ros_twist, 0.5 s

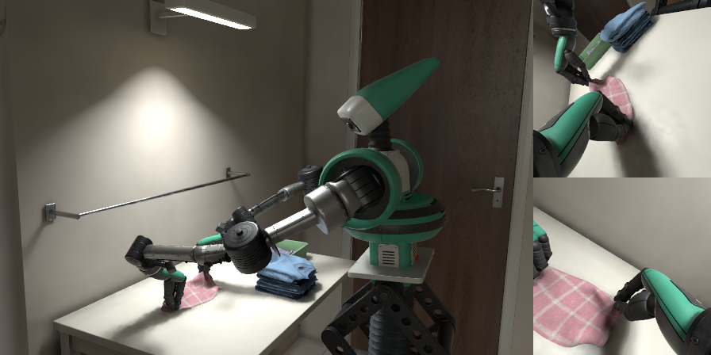R 564 63 878, 12 15 -98, 99 -5 11, 0, tips 16 41 124, 22 51 126, 7 50 126, -12 47 122, -28 49 109. L 541 256 836, 3 -6 -100, 20 98 -5, 0, tips 14 -41 125, 21 -49 125, 4 -49 126, -13 -48 121, -28 -52 109. Base. Camera -242 1321 1414, 42 -90 -15, -91 -42 1

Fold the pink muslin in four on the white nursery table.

right_twist: {linear: {x: 0.000, y: 0.000, z: 0.000}, angular: {x: 0.00, y: 0.00, z: 0.00}}
right_gripper: {position: 0.000}
right_thumb: {thumb_x: 0.000, thumb_y: 0.000, thumb_z: 0.000}
right_index: {index_x: 0.000, index_y: 0.000, index_z: 0.000}
right_middle: {middle_x: 0.000, middle_y: 0.000, middle_z: 0.000}
right_ring: {ring_x: 0.000, ring_y: 0.000, ring_z: 0.000}
right_little: {little_x: 0.000, little_y: 0.000, little_z: 0.000}
left_twist: {linear: {x: 0.000, y: 0.000, z: 0.000}, angular: {x: 0.00, y: 0.00, z: 0.00}}
left_gripper: {position: 0.000}
left_thumb: {thumb_x: 0.011, thumb_y: -0.076, thumb_z: -0.045}
left_index: {index_x: -0.004, index_y: 0.040, index_z: -0.022}
left_middle: {middle_x: 0.002, middle_y: 0.017, middle_z: -0.012}
left_ring: {ring_x: 0.000, ring_y: 0.000, ring_z: 0.000}
left_little: {little_x: 0.000, little_y: 0.000, little_z: 0.000}
cmd_vel: {linear: {x: 0.000, y: 0.000}, angular: {z: 0.000}}
